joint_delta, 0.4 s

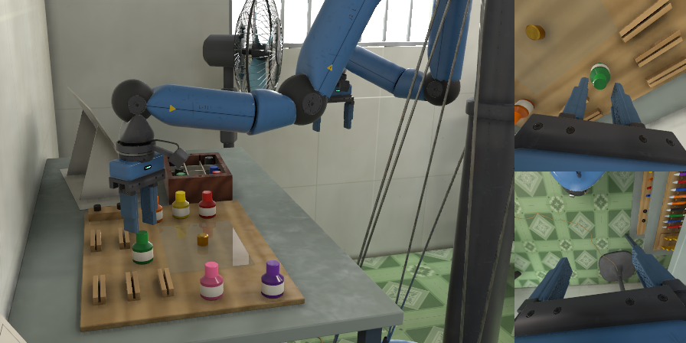R joints 0 -6 117 0 -111 33, 390 -216 120, 0 0 -100, 54 84 0, 94. L joints 55 20 79 0 -99 -53, 354 605 90, 0 0 -100, -4 100 0, 37. Torso joints 765. Base. Camera -396 1317 496, 54 -79 -29, -82 -57 1

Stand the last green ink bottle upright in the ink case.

L499496493499513502500 B500500500
